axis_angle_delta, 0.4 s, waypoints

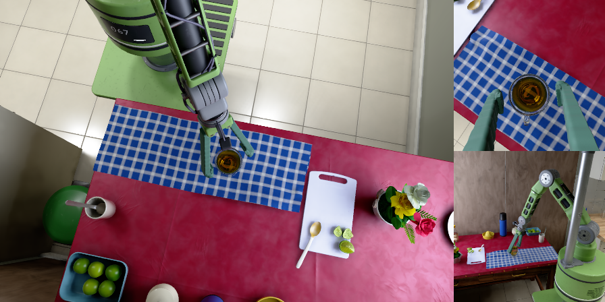R 519 371 842, 24 20 -95, 64 -77 0, 108. Camera 701 407 1735, -23 -5 -97, -20 98 0

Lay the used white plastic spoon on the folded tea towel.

position: -0.4 0.4 7.0; rotation: 0.29 0.95 0.06 0.3; gripper: 6.8
